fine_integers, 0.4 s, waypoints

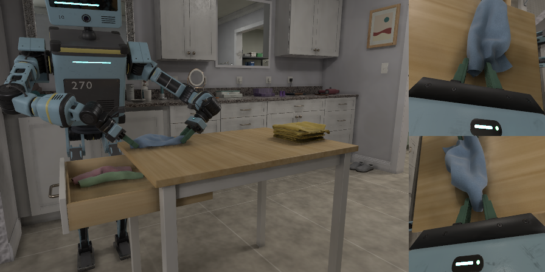R 503 102 778, 0 74 -67, 100 0 0, 26. L 509 312 778, -1 -74 -68, -100 0 1, 37. Base. Camera 1630 -150 1017, -87 45 -18, 46 89 -1
50346,10173,77808,-17226,-17283,-7682,2565,50883,31151,77774,17339,-17229,7470,3661,0,0,0

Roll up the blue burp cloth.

50326,10155,77831,-17224,-17282,-7687,1965,50875,31164,77750,17327,-17202,7476,2859,-1,16,0
